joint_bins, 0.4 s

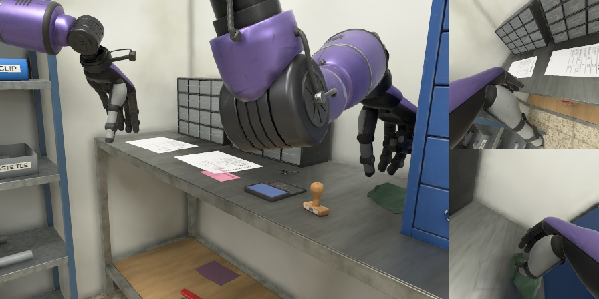R joints 6 17 28 93 -4 -73 29, 629 -831 957, 0 0 -100, 58 -81 0, 46, tips 26 46 217, 41 118 219, 11 118 219, -17 71 116, -37 69 104. L joints 63 13 -92 87 25 -74 85, 764 -26 1007, 0 0 -100, -100 0 0, 168, tips 26 19 216, 37 -182 218, 7 -183 219, -22 -184 213, -49 -181 180. Torso joints 796. Camera -349 -502 1207, 97 11 -22, 11 -99 1

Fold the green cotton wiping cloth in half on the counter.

129 128 129 127 129 127 128 70 128 128 128 128 128 128 128 128 128 128 128 128 128 128 128 128 128 128 128 128 128 128 255 128 128 128 128 128 128 128 128 128 128 128 128 128 128 128 128
